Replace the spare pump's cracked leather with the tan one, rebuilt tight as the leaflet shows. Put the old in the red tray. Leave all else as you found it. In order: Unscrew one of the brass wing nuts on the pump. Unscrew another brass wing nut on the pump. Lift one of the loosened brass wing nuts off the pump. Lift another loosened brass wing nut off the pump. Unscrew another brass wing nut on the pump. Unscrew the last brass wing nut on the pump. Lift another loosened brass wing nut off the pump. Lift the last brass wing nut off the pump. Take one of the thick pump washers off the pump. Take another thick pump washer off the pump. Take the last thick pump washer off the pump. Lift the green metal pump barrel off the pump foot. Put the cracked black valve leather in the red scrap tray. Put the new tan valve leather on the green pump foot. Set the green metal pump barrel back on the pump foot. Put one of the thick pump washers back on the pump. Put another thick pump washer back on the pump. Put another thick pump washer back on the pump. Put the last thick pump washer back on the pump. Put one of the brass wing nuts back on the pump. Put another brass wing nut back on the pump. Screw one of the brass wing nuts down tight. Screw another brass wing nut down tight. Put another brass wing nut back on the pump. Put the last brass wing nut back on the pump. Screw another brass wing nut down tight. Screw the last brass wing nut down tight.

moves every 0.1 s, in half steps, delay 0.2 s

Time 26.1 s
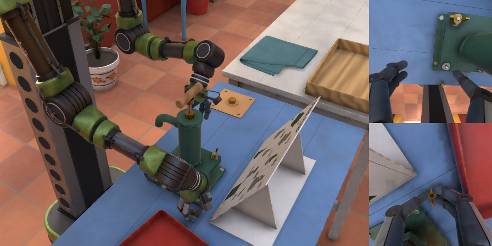C540 R503736431500600500414500448008t500487645i512511646m488513646e416656463 L506705500497600496445495417091t500555645i512447647m488446646e450662570

hold
hold
L496502501499508496500t500495500i500504500m500505500
L491504502498518493500t500487500i500511500m500513500
L489506503497524489500i500512500m500513500
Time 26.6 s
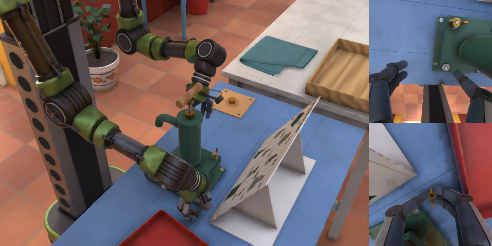C540 R503736431500600500414500448008t500487645i512511646m488513646e416656463 L506704500497600496444495417089t500554645i512447647m488447646e450662570

L487504503497526489500t500488500i500512500m500513500
L487506503496530486500t500488500i500512500m500512500
L487506503496534484500t500498500i500501500m500502500
L484510504497538482500t500493499i500505499m500505500
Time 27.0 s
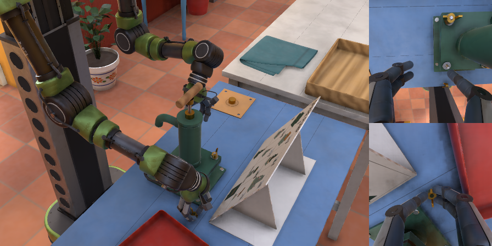C540 R503736431500600500414500448008t500487645i512511646m488513646e416656463 L504705500503600494431498427060t500539645i512461647m488462646e449662571

L482510503497540482500t500499500i500501500m500500501
L482510503499542483500t500494499i500505499m500505500
L482508503497542482500t500498500i500503500m500503500
L482508503497542481500t500497500
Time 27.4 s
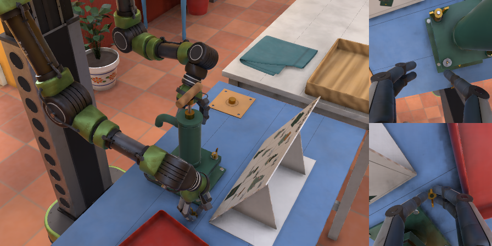C540 R503736431500600500414500448008t500487645i512511646m488513646e416656463 L502708500513599489415506448051t500534645i512465646m488466647e447662573

L482510505497542481500t500492499i500506499m500506499
L482510503499544481500t500499500i500501500m500502500
L482510503499544481500t500502500m500500501
L482510503497542481500t500505501m500498501
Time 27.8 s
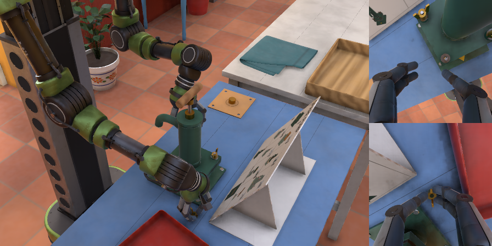C540 R503736431500600500414500448008t500487645i512511646m488513646e416656463 L500709500520597484406515469042t500528644i512469646m488470646e444662576

L482508503497542481500
L482508503497542481500
L482508503497542482500
L484510504497542482500
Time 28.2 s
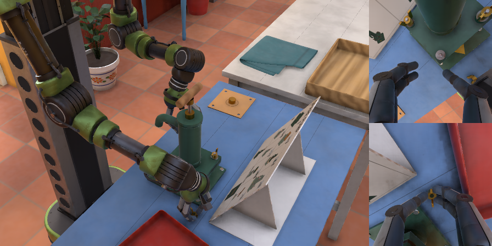C540 R503736431500600500414500448008t500487645i512511646m488513646e416656463 L497711501526594477404526493048t500533645i512468646m488468647e442661579

L484510504499542483500
L484510504499544481500
L482508503499544481500
L484508504497544482500
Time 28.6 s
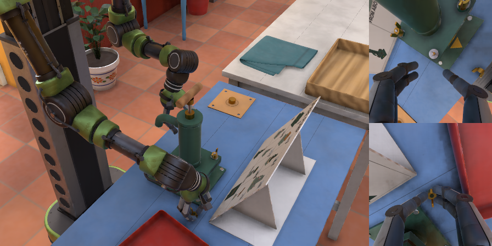C540 R503736431500600500414500448008t500487645i512511646m488513646e416656463 L494713501529590468408536518048t500533645i512468646m488468647e439661582

L484508504497542482500
L484508504499542483500
L485508502499544483500
L484508504499544483500
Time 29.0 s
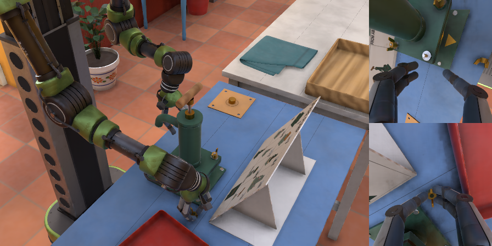C540 R503736431500600500414500448008t500487645i512511646m488513646e416656463 L492714501529586459420546540048t500533645i512468646m488468647e437660586

L485508502498544485500
L485508502500544485500
L484508504500544485500
L484508504501544484500
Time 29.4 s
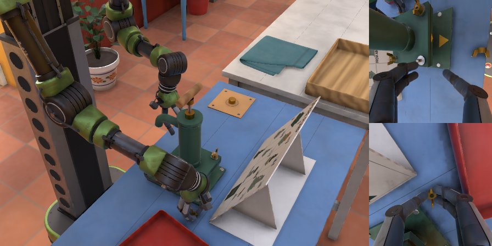C540 R503736431500600500414500448008t500487645i512511646m488513646e416656463 L489715501525584451438553558048t500533645i512468646m488468647e436660589

L485506502501544484500
L487506503501544484500
L487506503502544486500
L487508503502544486500
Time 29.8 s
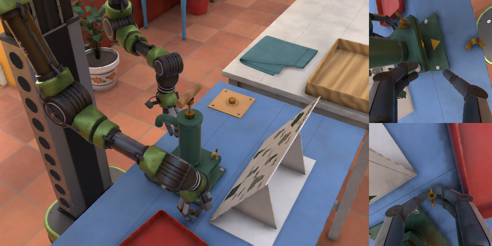C540 R503736431500600500414500448008t500487645i512511646m488513646e416656463 L487717501519582445462557572048t500533645i512468646m488468647e435659591

L485508502502544486500
L487508503502544486500
L487506503504544487500
L487506503504544487500
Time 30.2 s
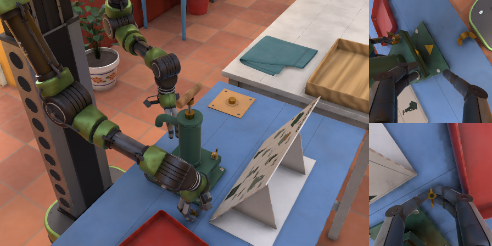C540 R503736431500600500414500448008t500487645i512511646m488513646e416656463 L484718502510581442487559580048t500533645i512468646m488468647e435659593

L485506502504544487500
L487506503504544487500
L487506501504544487500
L487506501506544487500
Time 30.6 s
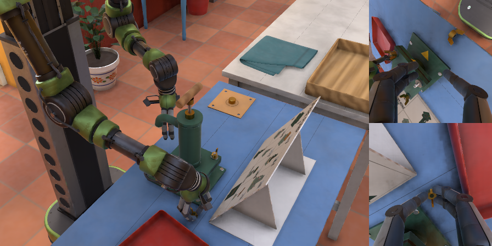C540 R503736431500600500414500448008t500487645i512511646m488513646e416656463 L482720502501582443514557581048t500533645i512468646m488468647e435659594

L487506501506544485500
L487506501506544485500
L487506503506544487500
L487506503506544487500
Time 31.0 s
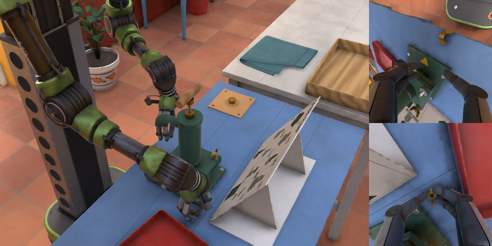C540 R503736431500600500414500448008t500487645i512511646m488513646e416656463 L480721502493584446540552576048t500533645i512468646m488468647e436659594

L487506503508544488500
L485506500508544486500
L487506501508544486500
L487506501508544486500
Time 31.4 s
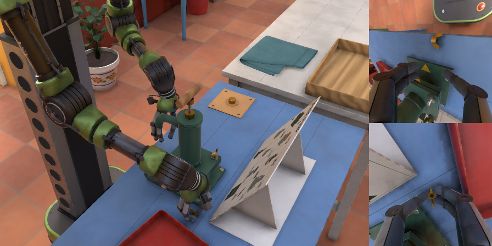C540 R503736431500600500414500448008t500487645i512511646m488513646e416656463 L478722502486587453562545564048t500533645i512468646m488468647e437659594

L487506501508542486500
L487504501508542486500
L487504503506542485500
L487504503508544486500
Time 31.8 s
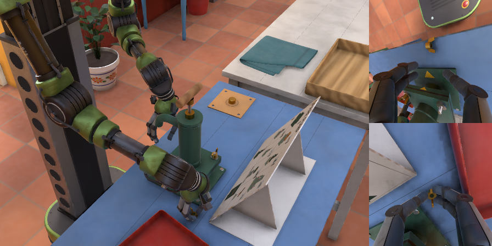C540 R503736431500600500414500448008t500487645i512511646m488513646e416656463 L476724502482591462581535547048t500533645i512468646m488468647e438659595

L487506503508544486500
L485506500508544486500
L487506501508542486500
L485506502509542484500
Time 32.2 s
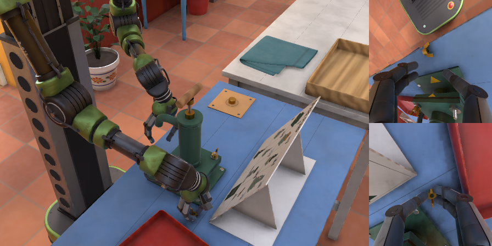C540 R503736431500600500414500448008t500487645i512511646m488513646e416656463 L474725503481594472593526525048t500533645i512468646m488468647e440659595

L487506503509542484500
L485506502509544484500
L487506503508544486500
L487506503508544486500
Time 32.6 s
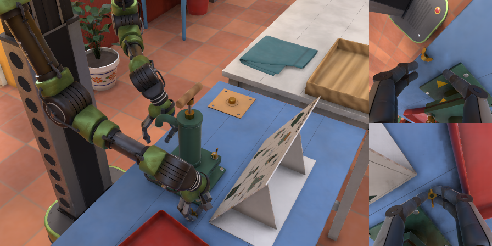C540 R503736431500600500414500448008t500487645i512511646m488513646e416656463 L471726503484597481599516501048t500533645i512468646m488468647e442659596

L487506503508544486500
L485506502506542485500
L485506502506542485500
L487506503508540486500
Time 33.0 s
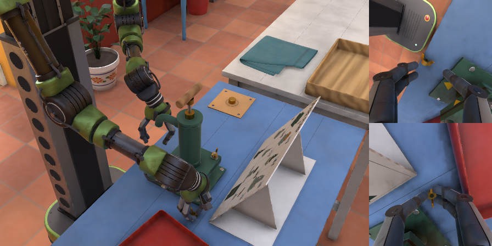C540 R503736431500600500414500448008t500487645i512511646m488513646e416656463 L469727503489599490597508476048t500533645i512468646m488468647e443658597

L487504503508538488500
L489504503507534490500
L491504502505530491500
L491504502504526493500
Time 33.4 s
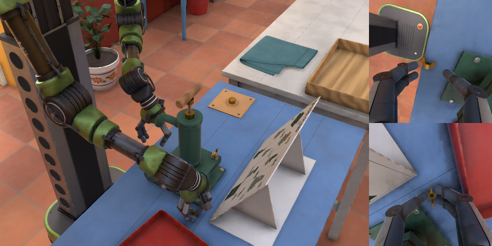C540 R503736431500600500414500448008t500487645i512511646m488513646e416656463 L468728504496600497589502454048t500533645i512468646m488468647e445658599

L491502502504524493500
L493502502504516495500
hold
L498500501
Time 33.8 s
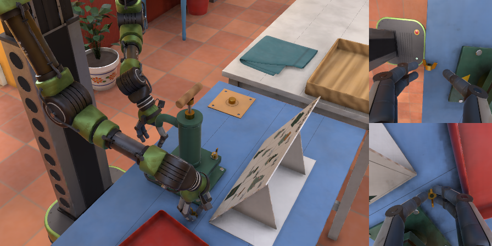C540 R503736431500600500414500448008t500487645i512511646m488513646e416656463 L466729504500600500581500441048t500533645i512468646m488468647e446658599

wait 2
L496510501500504500500
Rt500507497i500496499m500492497 L493522502500506500500
L493530502500506500500
L496530501
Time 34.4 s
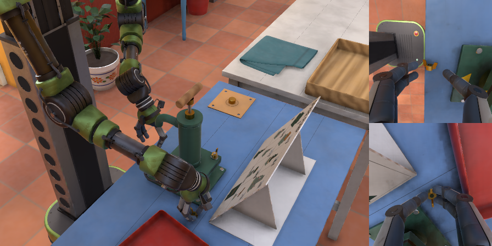C540 R503736431500600500414500448008t500487645i512511646m488513646e416656463 L466731504500600500580500439048t500533645i512468646m488468647e446658599

L498528499
L500526500
Ri500494498 L500518500
hold
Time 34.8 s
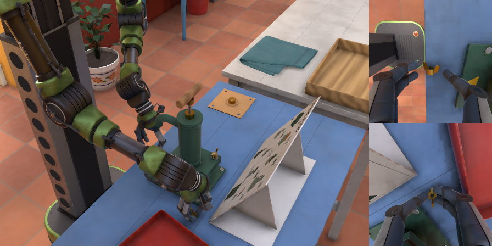C540 R503736431500600500414500448008t500487644i512512647m488513646e416656463 L466735504500600500579500438048t500533645i512468646m488468647e446658598

Rt500508497
Rm500491497
hold
Lt500496500i500504500m500505499
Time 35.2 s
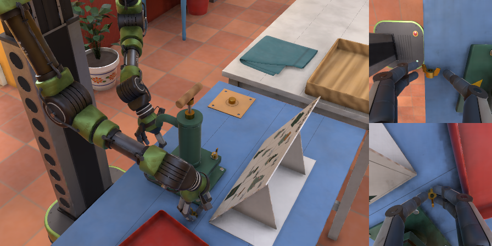C540 R503736431500600500414500448008t500487644i512511646m488513646e416656463 L466737504500600500579500438048t500533645i512468646m488468647e446658598

Lt500495500
L498500501500502500500i500504500m500505499
Lt500495500i500504500m500504500
L498500501500500500500t500495500i500504500m500504500
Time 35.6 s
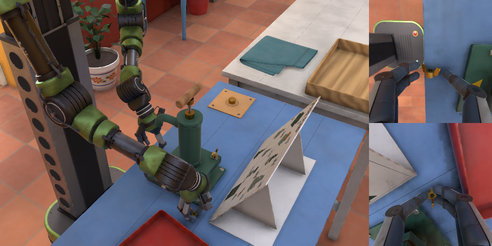C540 R503736431500600500414500448008t500487644i512511646m488513647e416656463 L466737504500600500579500438041t500530645i512471646m488472646e446658598

Lt500495500i500504500
Lt500495500i500504500m500504500
Lt500495500i500504500m500504500
Lt500495500i500504500
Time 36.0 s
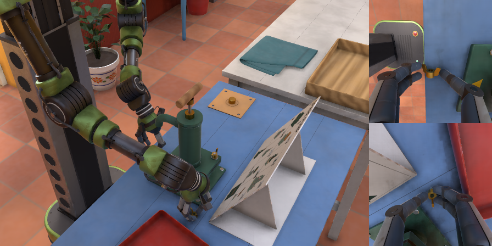C540 R503736431500600500414500448008t500487644i512511646m488513647e416656463 L466737504500600500579500438032t500525645i512475646m488476646e446658598

Lt500495500i500504500m500504500
Lt500495500i500504500m500504500
Lt500495500i500504500
Lt500495500i500499500m500504500
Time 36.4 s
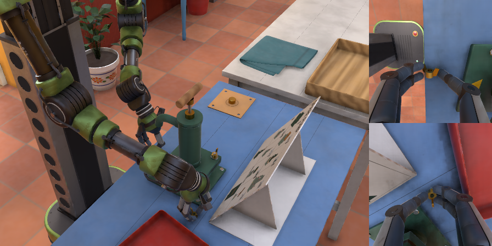C540 R503736431500600500414500448008t500487644i512511646m488513647e416656463 L466737504500600500579500438023t500520645i512479646m488481646e446658598

Lt500495500m500504500
Lt500499500i500501500m500499500
Lt500497498i500504499m500502499
L499500502t500493497i500508498m500506498
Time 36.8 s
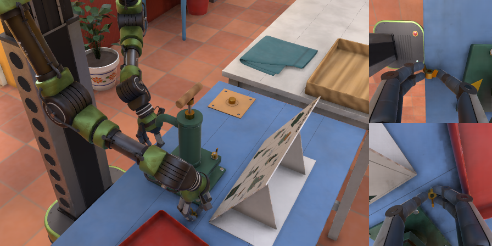C540 R503736431500600500414500448008t500487644i512511646m488513647e416656463 L466737504500600500579500438019t500516646i512479646m488482647e446658598

L499496502t500490496i500509498m500509497
L500492500t500492497i500508498
L498486499i500508498
L498484499m500508498
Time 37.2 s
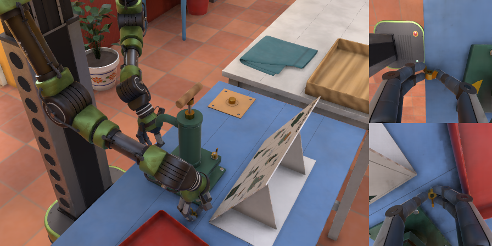C540 R503736431500600500414500448008t500487644i512511646m488513647e416656463 L466736504500600500579500438014t500514644i512481646m488484646e446658598

L498480501
L498476501
L499472502
L499472502
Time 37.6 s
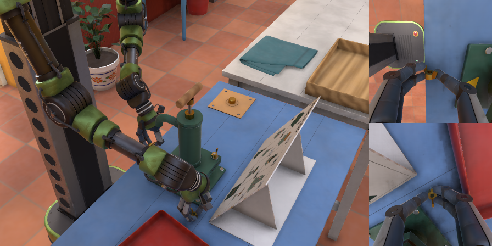C540 R503736431500600500414500448008t500487644i512511646m488513647e416656463 L466733504500600500579500438013t500514644i512482646m488484646e446658599

L500474500
L498478501
L498484499
L498492501
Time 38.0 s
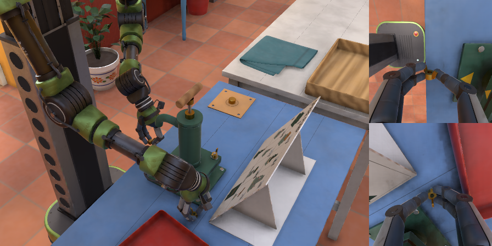C540 R503736431500600500414500448008t500487644i512511646m488513647e416656463 L466729504500600500579500438013t500514644i512482646m488484646e446658600

hold
hold
L502500501501492504500
L506500502499486510500
L508500500501480513500
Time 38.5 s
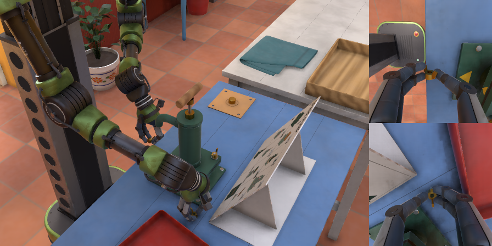C540 R503736431500600500414500448008t500487644i512511646m488513647e416656463 L466728504500600500579500438013t500514644i512482646m488484646e446658600

Rt500507497i500493497m500491496 L508500502500480515500
L510500501499476516500
L512502501501472519500
L514502502500470521500
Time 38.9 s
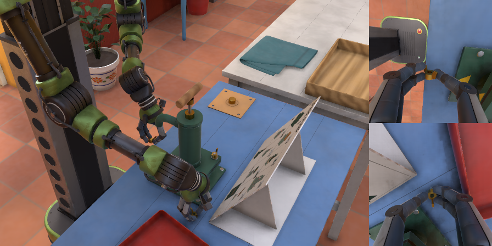C540 R503736431500600500414500448008t500487644i512511646m488512646e416656463 L467728504492600500585506447013t500514644i512482646m488484646e444658598

L514502502500468521500t500494498i500508497m500508496
L513500504500468521500
L513500504500468521500
L513500504500468523500
